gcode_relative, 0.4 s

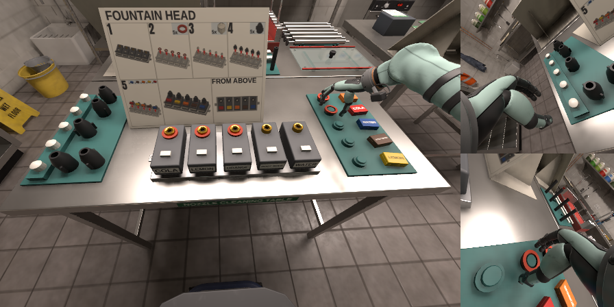R 674 -374 31, 0 0 -100, 81 59 0, 59, tips 13 3 105, 18 75 106, 3 75 105. L 463 482 142, 0 0 -100, -96 -26 0, 42, tips 12 -12 104, 18 -67 105, 4 -67 105. Base. Head -3 37. Camera 226 -5 404, 59 -5 -81, -6 -100 2

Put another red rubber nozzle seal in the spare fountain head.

T1 G91 G1 X0.6 Y-0.1 Z-3.0 A0.0 B0.0 C0.0 S54.4
T1 M100 (thumb) -0.1 3.0 0.0
T1 M100 (index) 0.0 -2.8 0.0
T1 M100 (middle) 0.0 -6.2 0.0
